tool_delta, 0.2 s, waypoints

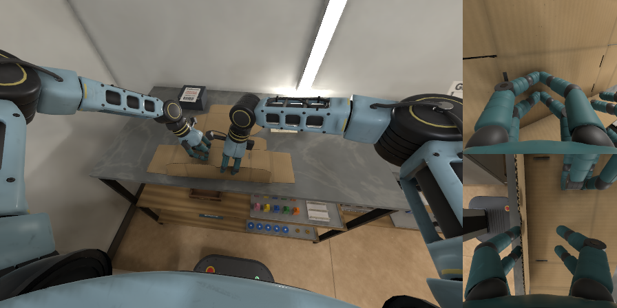R -9 470 319, -21 98 -2, 8 3 100, 51, tips 18 -34 131, 19 33 131, -19 33 131, -19 -35 131. L -104 517 392, 42 91 -4, 90 -42 -11, 0, tips 19 4 130, 19 -6 130, -19 -4 130, -19 5 131. Base. Head 7 53. Camera 535, 0 80 60, 100 0 0

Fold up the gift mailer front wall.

R498529513509500502497t501503500i500501500m500501500r500505500 L498499503500499500501t500478487i500532478m500530479r500469478 B500500500
